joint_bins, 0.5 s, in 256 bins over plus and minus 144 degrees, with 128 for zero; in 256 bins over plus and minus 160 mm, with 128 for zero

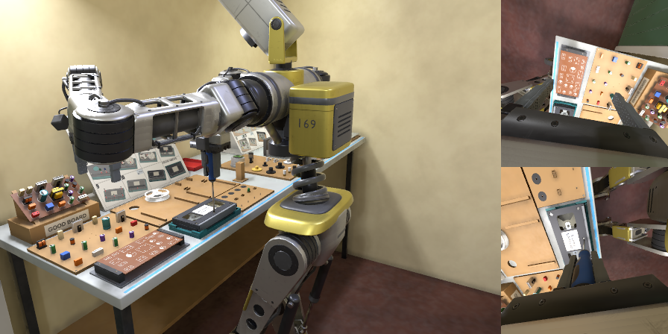R joints 92 0 -94 116 -90 85 -156, 240 66 966, 0 0 -100, -100 -3 0, 25. L joints 55 87 -41 122 96 -102 -55, 324 375 1041, 0 0 -100, 100 0 0, 110. Torso joints 437. Base. Camera -421 881 1304, 52 -80 -30, -84 -54 -2

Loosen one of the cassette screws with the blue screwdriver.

128 128 128 128 128 128 182 1 128 128 128 128 128 128 128 255 128 128 128 128
